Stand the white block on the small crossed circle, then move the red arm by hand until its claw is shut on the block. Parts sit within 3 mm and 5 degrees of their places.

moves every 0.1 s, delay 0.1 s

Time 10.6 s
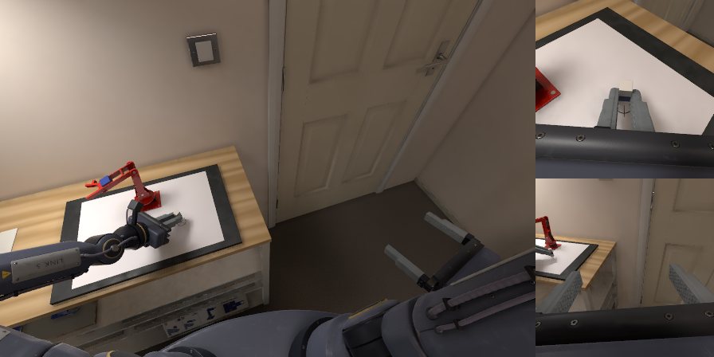C551 R567614310446519582582492557110e569531263 L428670350541557571587500450014e369582264

hold
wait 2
L501499499
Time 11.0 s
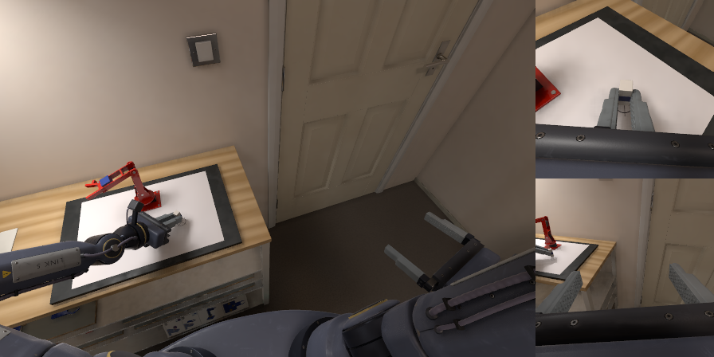C551 R567614310446519582582492557110e569531263 L428670350541557571587500450014e369582264

hold
L501499499
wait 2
L501502500
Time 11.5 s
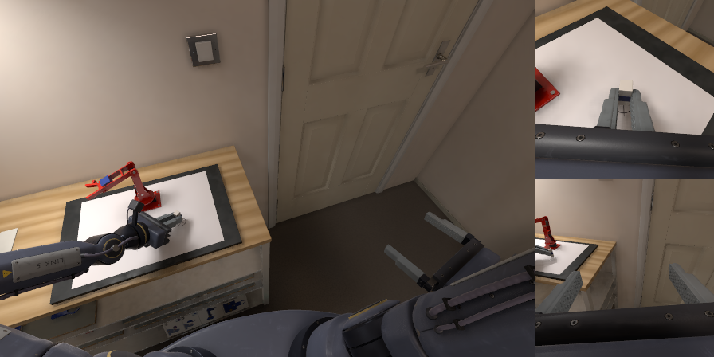C551 R567613310446519582582492557110e569531263 L428669350541557571587500450014e369581264

L501506499
L501507499
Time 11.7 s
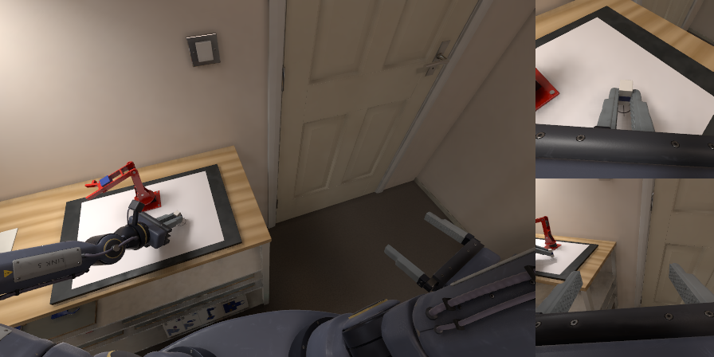C551 R567614310446519582582492557110e569531263 L428671350541557571587500450014e369582265

L500506499
L500504499
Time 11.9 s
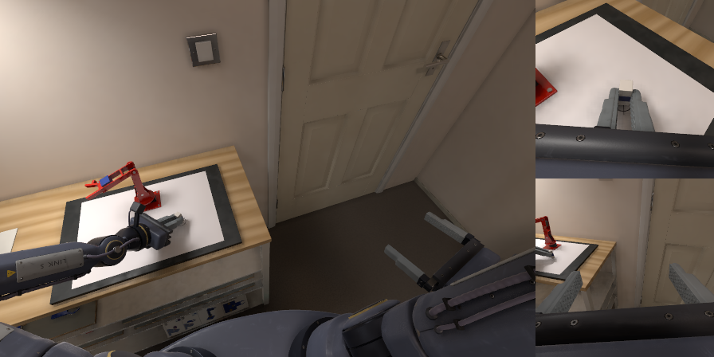C551 R567613310446519582582492557110e569531263 L428672350541557571587500450014e368583266

L500502500
L500501500
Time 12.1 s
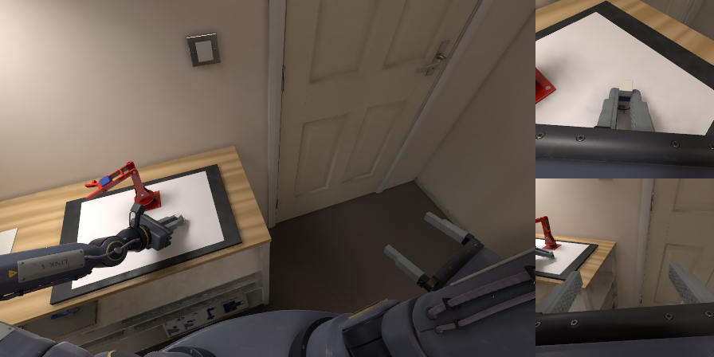C551 R567613310446519582582491557110e569531263 L428673350541557571587500450014e368584266

hold
hold
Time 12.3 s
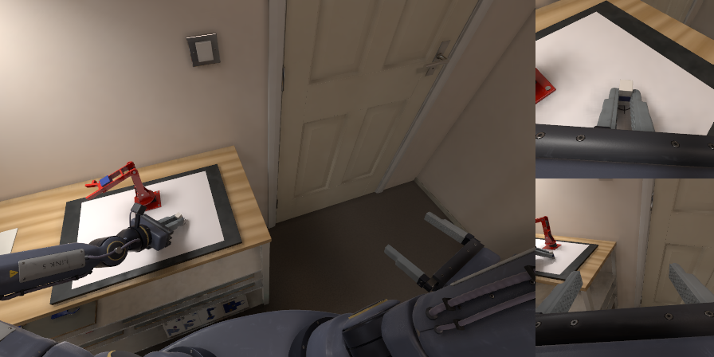C551 R567614310446519582582491557110e569531263 L428673350541557571587500450014e368584266

L501500499500500500522
hold
hold
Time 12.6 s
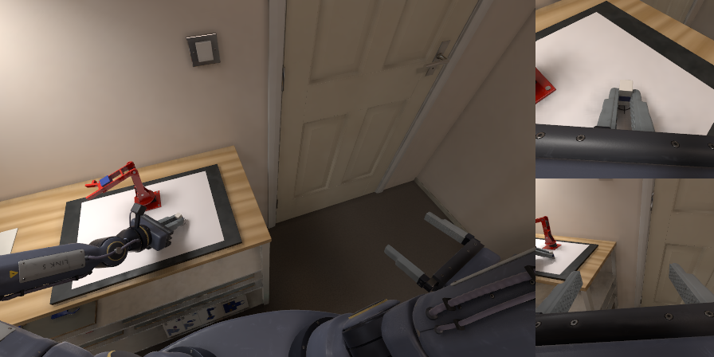C551 R567614310446519582582492557110e569531263 L428673350541557571587500450020e368584266

hold
hold
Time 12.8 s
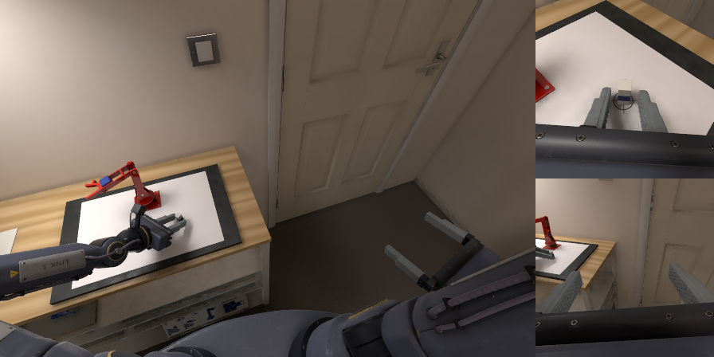C551 R567614310446519582582492557110e569531263 L428673350541557571587500450036e368584266

hold
L497493495
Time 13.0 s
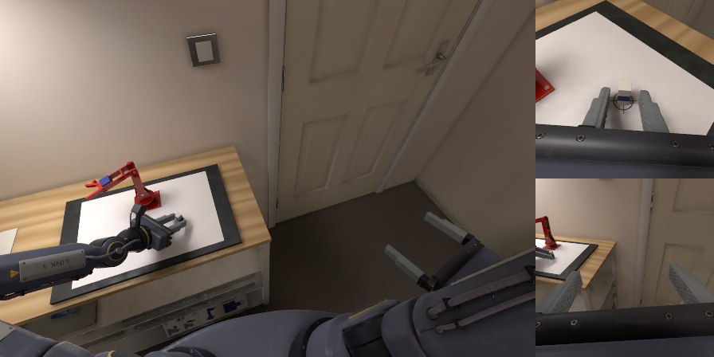C551 R567613310446519582582492557110e569531263 L428673350541557571587500450036e368584266

L493484488
L491471484
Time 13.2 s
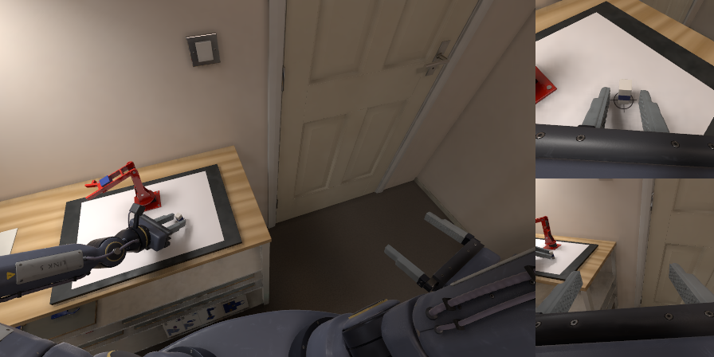C551 R567614310446519582582492557110e569531263 L427670348541557571587500450036e368582262

L491459485
L492452490499500500522
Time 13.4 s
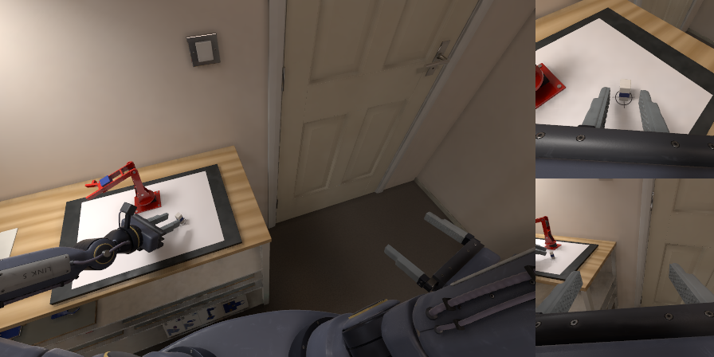C551 R567613310446519582582491557110e569531263 L425662345541557571587500450036e368578254

L491450494498501502500
L488450498496503504500e503489464
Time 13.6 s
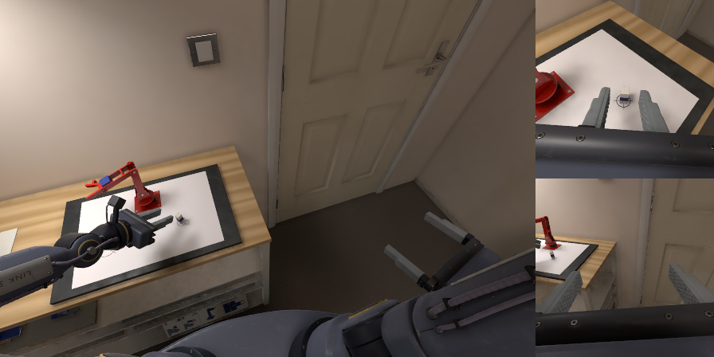C551 R567613310446519582582491557110e569531263 L423651344540559570586501450036e368574245

L484453502493505507500e505490477
L479456505489508510500e507488493
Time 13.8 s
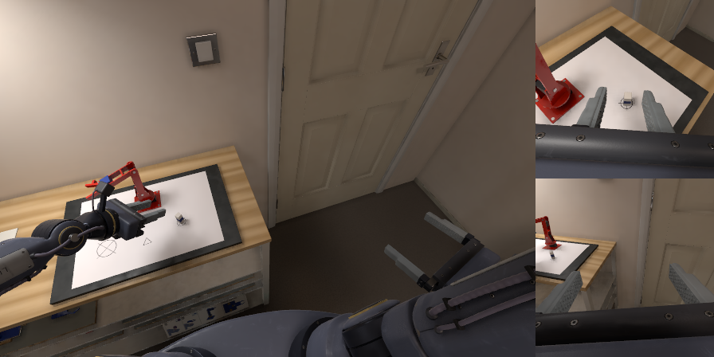C551 R567613310446519582582491557110e569531263 L419641344539564566585502447058e370572239

L474460509486510513500e508486509
L470467512484511514500e508487525
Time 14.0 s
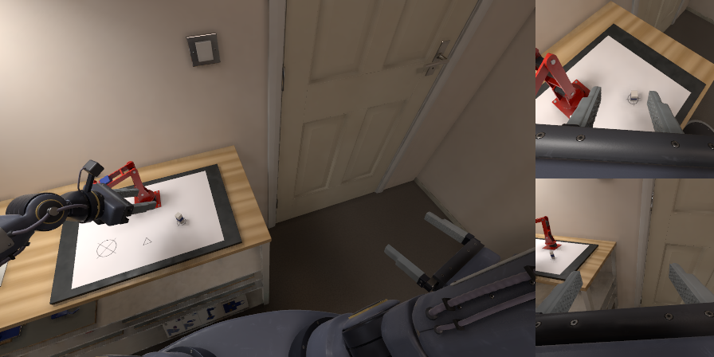C551 R567613310446519582582491557110e569530263 L414632346537574556580504441058e371568240

L467476515483512515500
L464484517482512516500
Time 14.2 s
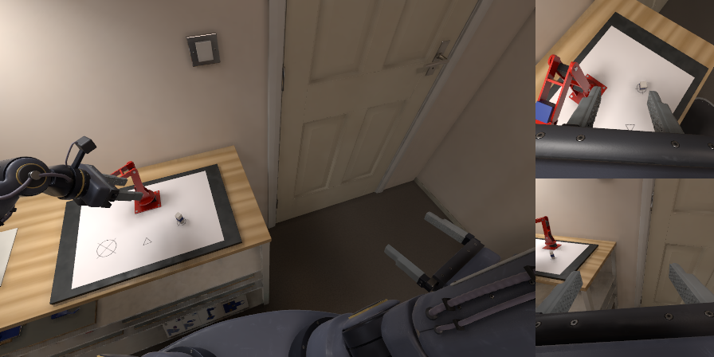C551 R567613310446519582582491557110e569530263 L406627349533584543574505433058e373567247

L463492518482512517500
L462500519483512517500
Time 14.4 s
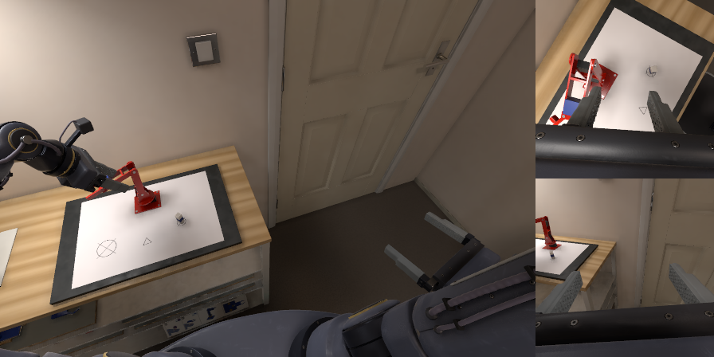C551 R567613310446519582582491557110e569530263 L398625352526592528568504426058e374567258

L463507519484511516500
L468511517487508513500
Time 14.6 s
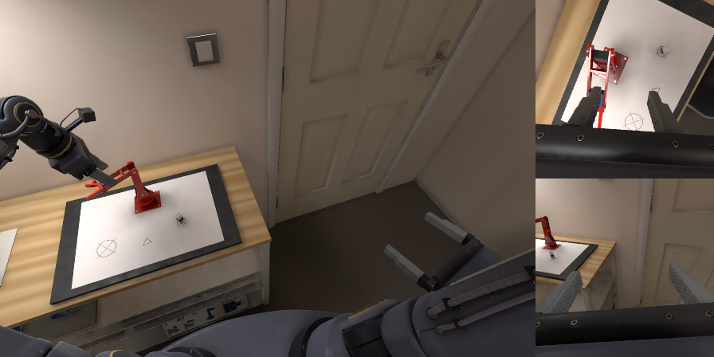C551 R567613310446519582582492557110e569530263 L391626356517597515561502421058e376569269

L475513514492505509500
L484511509496503505500
